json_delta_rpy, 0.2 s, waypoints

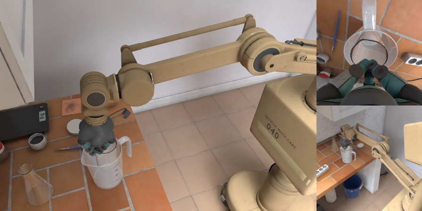R 841 -69 165, 13 1 -99, 18 98 3, 0, tips 0 -9 119, 7 4 118, -13 7 122. Camera 833 453 801, -24 -69 -69, -94 33 0

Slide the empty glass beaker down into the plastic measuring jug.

{"arm": {"position": {"x": -0.5, "y": 0.4, "z": -3.6}, "thumb": {"thumb_x": 0.0, "thumb_y": 13.0, "thumb_z": -9.3}, "index": {"index_x": -18.1, "index_y": -9.9, "index_z": -17.7}, "middle": {"middle_x": 19.5, "middle_y": -11.1, "middle_z": -16.2}}}
